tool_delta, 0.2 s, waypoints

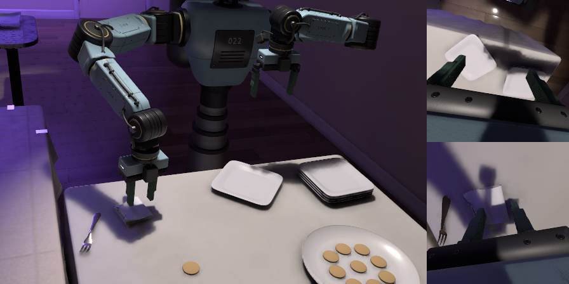R -109 697 907, -4 100 -1, 81 4 58, 46. L 227 492 1199, 0 100 0, 93 0 36, 110. Camera 737, 5 49 87, 99 -11 0

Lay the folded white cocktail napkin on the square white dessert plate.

R498501513501500500489 L501542500500500500500
